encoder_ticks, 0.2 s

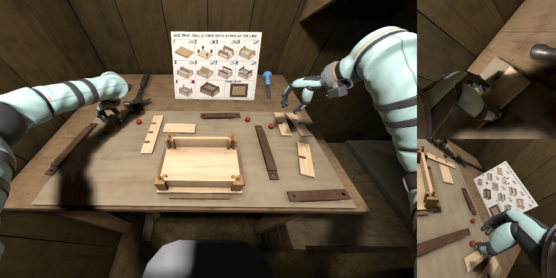R joints 53 59 -10 110 109 -113 51, 516 -251 181, 0 0 -100, 87 50 0, 26, tips 12 20 105, 20 59 106, 5 59 106. L joints 89 57 -91 63 102 -106 149, 616 423 27, 0 1 -100, -5 -100 -1, 44, tips 13 -9 104, 20 -66 105, 5 -66 105. Torso joints 225. Base. Head 1 42. Camera 153 1 464, 63 1 -77, 1 -100 0
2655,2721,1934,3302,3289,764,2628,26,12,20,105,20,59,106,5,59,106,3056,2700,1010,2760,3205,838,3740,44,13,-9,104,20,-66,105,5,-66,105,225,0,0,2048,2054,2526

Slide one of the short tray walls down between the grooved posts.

2654,2722,1935,3303,3290,764,2629,40,13,13,105,20,66,106,5,66,105,3081,2724,1019,2791,3244,802,3744,29,15,-36,99,19,-52,103,5,-55,102,225,0,0,2048,2055,2526
